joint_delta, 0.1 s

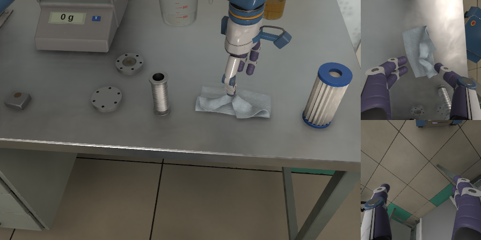R joints 117 0 66 0 -50 -90, 659 -225 92, 0 0 -100, 0 100 0, 126, tips 0 -75 146, 12 74 147, -12 74 147. L joints 116 10 66 -5 -48 17, 655 304 80, 2 0 -100, -93 -38 -1, 55, tips 0 37 145, 12 -35 147, -12 -35 147. Torso joints 783. Camera 252 -32 565, 38 52 -77, 78 -63 -4

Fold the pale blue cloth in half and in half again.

R499500499500499500500 L497497500501503591501t500500500i500500500m500500500
